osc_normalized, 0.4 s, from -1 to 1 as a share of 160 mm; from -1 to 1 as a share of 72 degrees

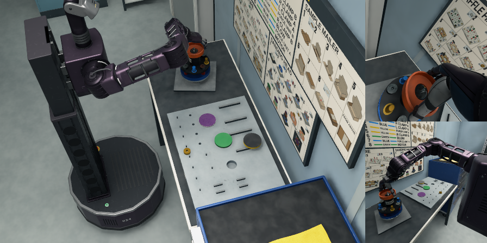R 516 84 190, -1 2 -100, 98 21 -1, 81, tips 12 -13 102, 18 89 104, 3 87 105, -11 84 102, -23 83 88. Base. Camera 131 -1399 1577, 12 61 -78, 96 -28 -7

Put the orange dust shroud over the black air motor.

[0.003, 0.003, -0.041, 0.000, 0.000, 0.000, -0.84, 0.000, 0.000, 0.000, -0.010, 0.002, 0.003, 0.000, 0.000, 0.000, 0.006, -0.004, -0.001, 0.000, 0.000, 0.000, 0.000, 0.000, 0.000]
